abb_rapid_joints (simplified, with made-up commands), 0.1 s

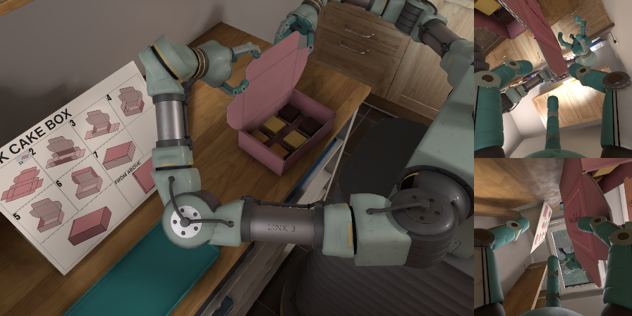R joints 75 50 -67 73 -70 94 32, 556 -206 1017, -3 89 -45, -72 29 63, 72, tips 0 -44 147, 38 22 147, -38 22 147. L joints 78 34 -45 89 -91 98 22, 513 55 1146, -9 -86 -50, 99 -11 0, 57, tips 0 32 146, 34 -19 147, -34 -20 147. Torso joints 326. Base. Camera 103 619 1686, 37 -50 -78, -79 -61 1
T_ROB_R: MoveAbsJ [74.8,50.4,-66.8,72.7,-70.2,93.5,31.7], v10, fine, tool0;
T_ROB_R: g_MoveTo 71.6;
T_ROB_R: Set_thumb [0.0,-43.7,146.9];
T_ROB_R: Set_index [38.2,22.2,146.5];
T_ROB_R: Set_middle [-37.7,21.6,146.9];
T_ROB_L: MoveAbsJ [78.0,33.9,-45.3,88.9,-91.4,98.0,21.7], v10, fine, tool0;
T_ROB_L: g_MoveTo 57.2;
T_ROB_L: Set_thumb [0.0,31.9,146.5];
T_ROB_L: Set_index [33.9,-19.2,146.8];
T_ROB_L: Set_middle [-33.7,-19.7,146.5];
Set_torso [326.4];
Set_base [0.0,0.0,0.0];

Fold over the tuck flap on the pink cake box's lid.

T_ROB_R: MoveAbsJ [75.0,50.4,-66.8,72.7,-70.3,93.7,31.9], v10, fine, tool0;
T_ROB_R: g_MoveTo 71.8;
T_ROB_R: Set_thumb [0.0,-43.8,147.5];
T_ROB_R: Set_index [38.3,22.5,147.2];
T_ROB_R: Set_middle [-38.0,21.9,146.9];
T_ROB_L: MoveAbsJ [77.8,33.5,-45.0,89.0,-91.9,98.0,22.1], v20, fine, tool0;
T_ROB_L: g_MoveTo 51.2;
T_ROB_L: Set_thumb [0.0,28.9,146.5];
T_ROB_L: Set_index [28.9,-17.2,146.8];
T_ROB_L: Set_middle [-26.7,-15.7,146.5];
Set_torso [324.4];
Set_base [-0.1,0.0,0.0];
